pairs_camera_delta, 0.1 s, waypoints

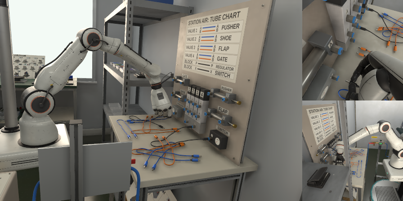R 98 91 1329, 14 68 72, 25 68 -69, 0, tips 25 53 154, 26 78 157, 9 64 88, -15 62 78, -32 59 71. Base. Camera 1311, 8 -97 -24

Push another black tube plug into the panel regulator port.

position x=+0 y=+0 z=+0 thumb thumb_x=+2 thumb_y=+6 thumb_z=-3 index index_x=+1 index_y=-7 index_z=-3 middle middle_x=+0 middle_y=+0 middle_z=+1 ring ring_x=+0 ring_y=+0 ring_z=+1 little little_x=+1 little_y=+0 little_z=+0 | base forward=+0 left=+0 turn_left=+0.0
